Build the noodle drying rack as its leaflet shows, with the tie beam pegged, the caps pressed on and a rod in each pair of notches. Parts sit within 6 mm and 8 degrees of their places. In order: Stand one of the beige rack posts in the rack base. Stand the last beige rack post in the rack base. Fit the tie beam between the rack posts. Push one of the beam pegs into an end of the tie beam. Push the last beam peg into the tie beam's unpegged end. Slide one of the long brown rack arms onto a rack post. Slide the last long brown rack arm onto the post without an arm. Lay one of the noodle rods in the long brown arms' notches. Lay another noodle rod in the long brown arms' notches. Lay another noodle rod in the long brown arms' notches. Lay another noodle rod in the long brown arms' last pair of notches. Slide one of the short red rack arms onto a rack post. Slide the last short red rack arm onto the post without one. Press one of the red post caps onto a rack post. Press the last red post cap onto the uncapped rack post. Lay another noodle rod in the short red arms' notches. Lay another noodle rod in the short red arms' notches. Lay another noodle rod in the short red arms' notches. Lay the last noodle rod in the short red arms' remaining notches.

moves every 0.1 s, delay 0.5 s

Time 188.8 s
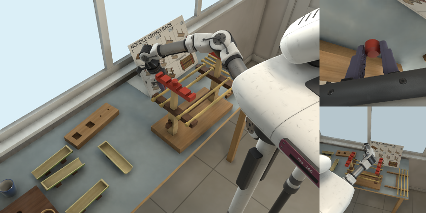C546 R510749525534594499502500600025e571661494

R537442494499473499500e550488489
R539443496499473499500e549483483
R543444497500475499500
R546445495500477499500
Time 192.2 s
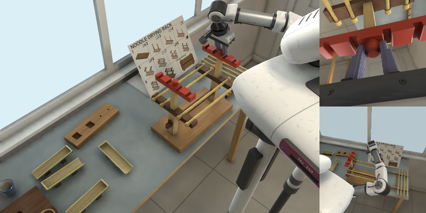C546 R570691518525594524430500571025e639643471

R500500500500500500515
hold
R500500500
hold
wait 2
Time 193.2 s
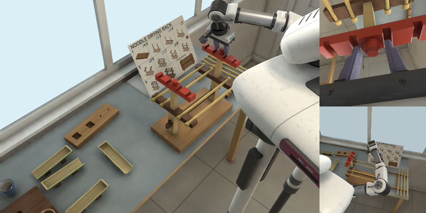C546 R570690518525594524430500571040e639643471

R498476495499502501500
R506479497498505503496
R521490503496510505500
R535503509494514507494
R544520515492520510504
R546532518492525513490
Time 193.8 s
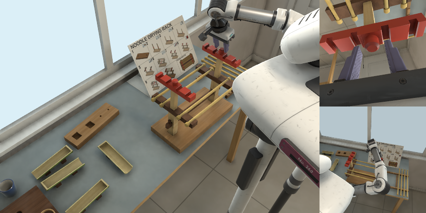C546 R568684516524594524430500572040e638640470

R543541519493528516500
R539545518494528517500
R533547518495528518500
R529547519497529518495
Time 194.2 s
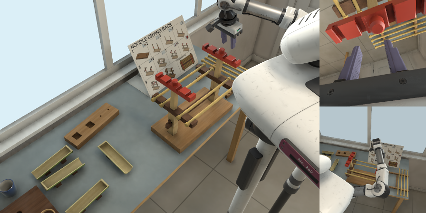C546 R580684519518598512445500583040e646644467

R527546520499529518500
R528545521501529518500
R528546522503529518500
R528548524505529517497
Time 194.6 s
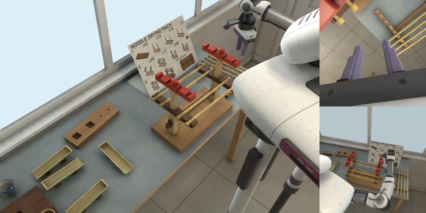C546 R596702527497600499481500598030e658660462

R528550526507529517507
R528550527508528516500
R526549528508525513500
R522545528508521510500
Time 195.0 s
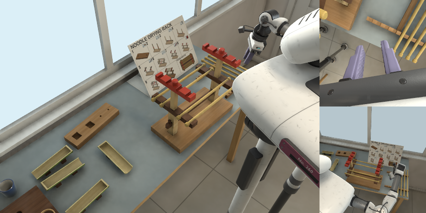C546 R607720535473596505521500598029e667677454

R511534523507514507500
R503523515505509504500
R498510508
hold
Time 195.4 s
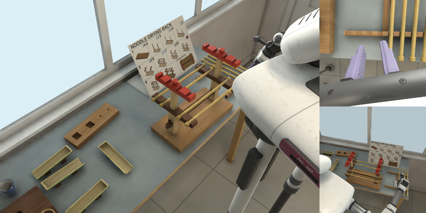C546 R618740546459587527556501583026e671696445

hold
hold
R496505504
R490512509
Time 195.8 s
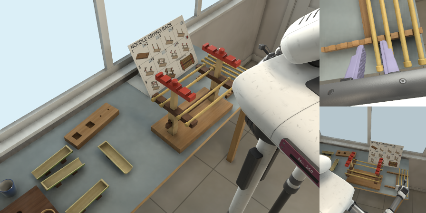C546 R621751553458582539568500573026e671705443

R483522514
R479527518500501500500
R476529520
R476528520
R480524517
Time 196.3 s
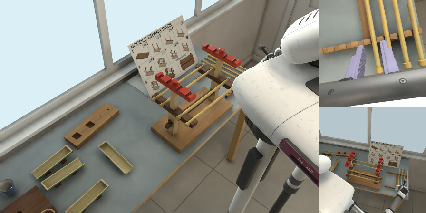C546 R620752554458582539568500574026e669706445

R486519513
R491514509
R493511507
hold
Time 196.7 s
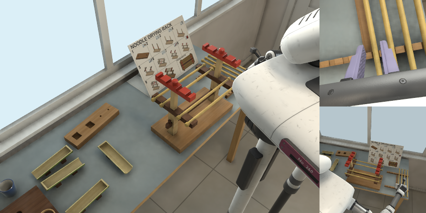C546 R611763561458582539568500573026e664710453

hold
hold
R500500500500500500474
hold
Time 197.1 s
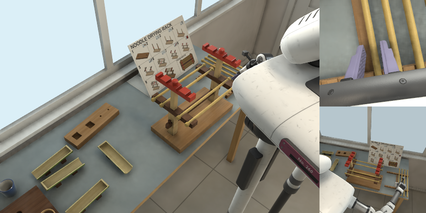C546 R606770566458582539568500573026e660713458

hold
hold
hold
hold
hold
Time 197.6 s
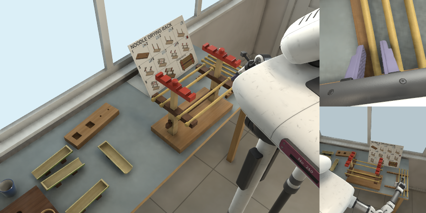C546 R605771566458582539568500573026e659713458

hold
R500500500500500500515
hold
hold
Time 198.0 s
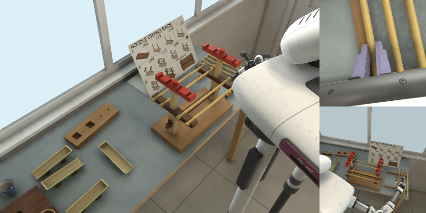C546 R605771566458582539568500573011e659713458

hold
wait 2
R502497499500500500492
R505493495
R509488492
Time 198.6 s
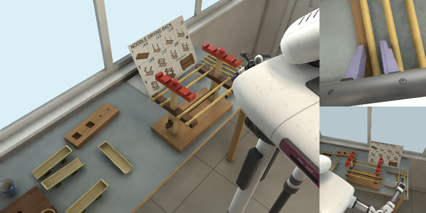C546 R605771566458582539568500573026e659713458

R511486489500500500514
R515481487
R519476483
R523471480
R523470479500500500504
R520473482500500500490
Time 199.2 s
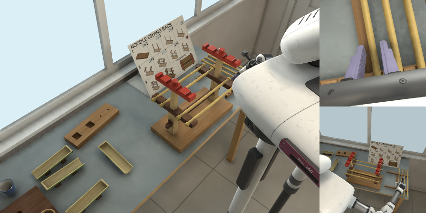C546 R607768564458582539568500573026e662712455

R514481486
R508489491
hold
R500499499
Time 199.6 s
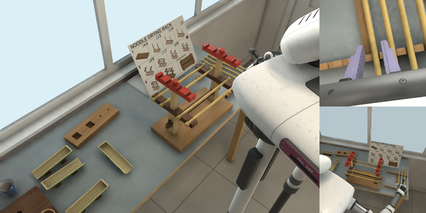C546 R615758557458582540568500573040e668707447

hold
hold
hold
hold
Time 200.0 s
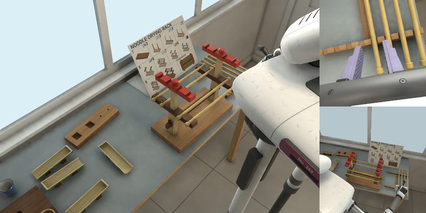C546 R621751552458582540569500573026e671704442

R496505505
R491512510
R484521516
R480527519499500500500
R477530521
R478529520
R481524517
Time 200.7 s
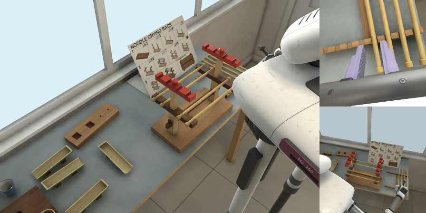C546 R620752553458582540568500573026e670705444

R485519513
R489515510
R493511507
R496506504
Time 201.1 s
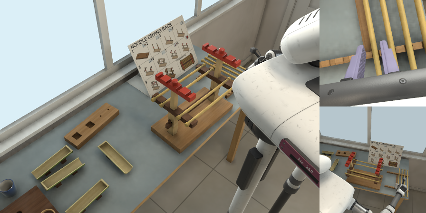C546 R611763561458582538568501573026e664710454

hold
hold
R500499500500500500474
hold
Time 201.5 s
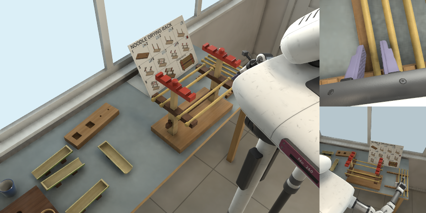C546 R606770566458582538568501573026e659713458

hold
hold
hold
hold
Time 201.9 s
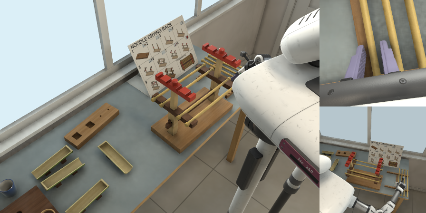C546 R605771566458582539568500573026e659713459

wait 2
R500491500
R500481501
R498468501
R496461500
R490449498e505478502
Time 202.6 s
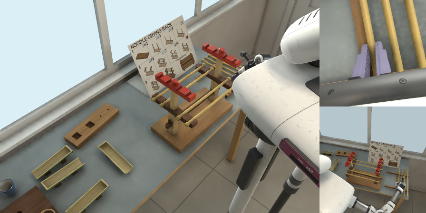C546 R605771567458582539568500573011e659713459

R485440497500499500500
R480435494500496500500
R478435492500492500500
R475436489500485501500
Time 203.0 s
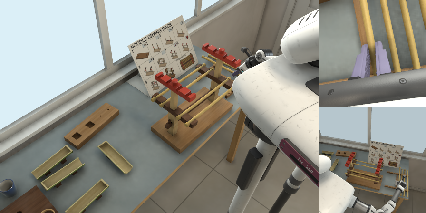C546 R604760567458582539568500573011e661707459

R474438487500479501500
R472441483500476500500
R471445479500474500500
R469448475500474500500
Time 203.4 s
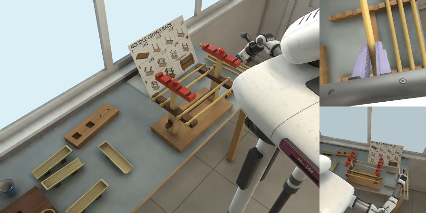C546 R597735564457582537565500576011e662696462

R469451474500474501500
R468455472500473500500
R469458470499473500500
R468462468499473500500
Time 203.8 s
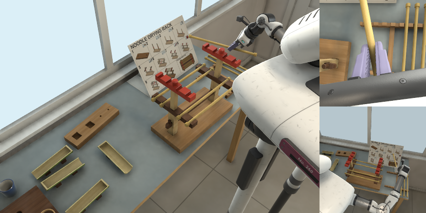C546 R586711558447582522538500593011e658685467

R469465465500474500500
R468470460500474500500
R468474455500474500500
R467482451499474500500
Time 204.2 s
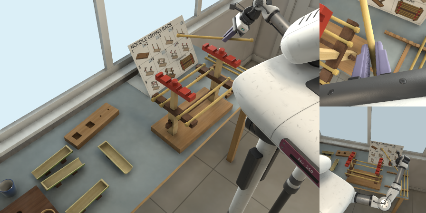C546 R574693547443582501502500600011e651677474

R467490449499475500500
R468500448499477500500
R472509451500479501500
R479519462500484501500
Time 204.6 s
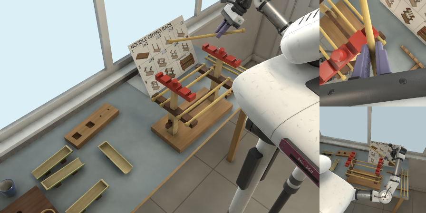C546 R561680531447582481466500594011e644672479

R486525476499488500500
R493525489499494500500
R497521496
R500513500
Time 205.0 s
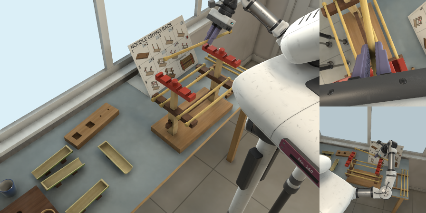C546 R549679510456582465438500578011e639673483

R500505500
hold
hold
hold
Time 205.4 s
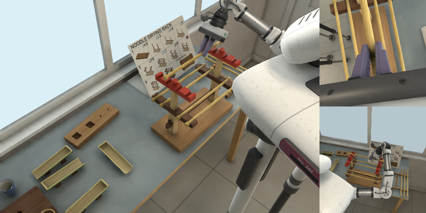C546 R545688504459582460429500571011e638680485

R501504500
R502508500
R502510500e503503498
R501509501
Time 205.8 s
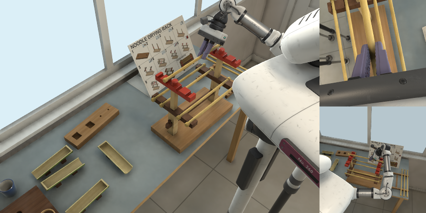C546 R545690504459582460430500571011e638680485

R500508501
R500507500
R500505500
hold
hold
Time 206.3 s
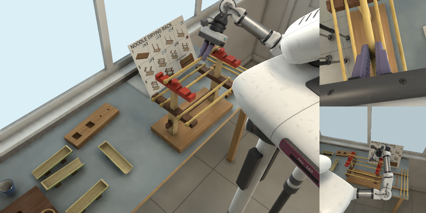C546 R545693504459582460430500571011e639682484

hold
R500500500500500500514
R500500500500500500511
hold
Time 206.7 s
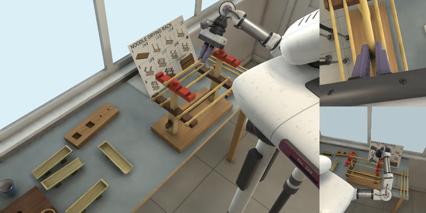C546 R545695504459582460430500571011e640683484

hold
hold
hold
hold
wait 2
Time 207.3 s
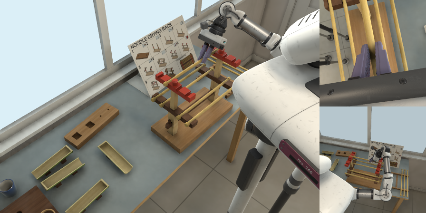C546 R545695504459582460430500571023e640683484

hold
R504492504
R509483509500501500500
R517473515500504500500
R524469520500508500504
R534468526500513500500e516471485
R542473531500517500500e523470478
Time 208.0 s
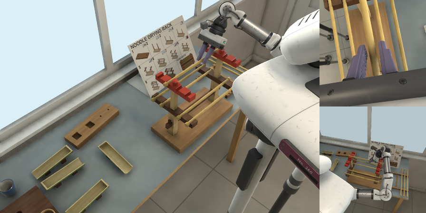C546 R546694504459582460430500571022e640683484

R546485532500519499500e524480477
R547498532500520500505e522495480
R547513531500521500500e525506477
R548523529500523500500
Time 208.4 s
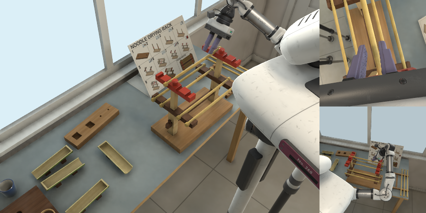C546 R555683512455582464437500578022e643675481

R549533528500525499500
R549540528501527500500
R546547527501528500503
R543551524500529500500
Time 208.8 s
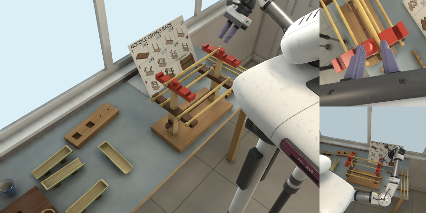C546 R573680525447582477461500592027e652671472

R541553522500529499496
R542555521500528499500
R541555522500527500500
R539556523500526500506
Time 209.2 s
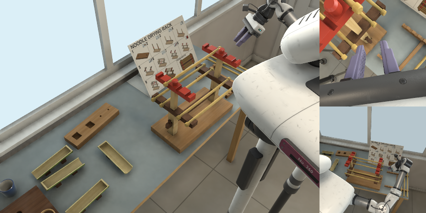C546 R593696536443582498496500600030e663680461

R537557524501524499500
R535557523501522499500
R530554522500519500500
R523548521500516500500
